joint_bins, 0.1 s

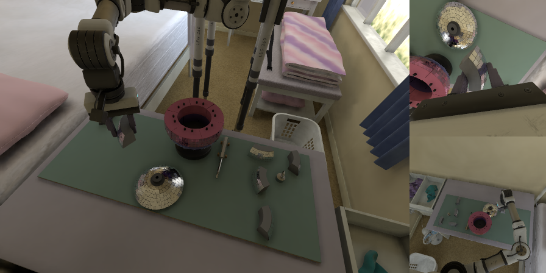R joints 63 99 -92 87 -81 88 -8, 778 -184 198, 1 0 -100, 54 -84 0, 40. Torso joints 650. Base. Camera 1069 97 604, -64 -12 -76, -26 96 7

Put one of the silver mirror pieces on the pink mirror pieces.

129 130 131 137 130 129 123 88 128 128 128 128
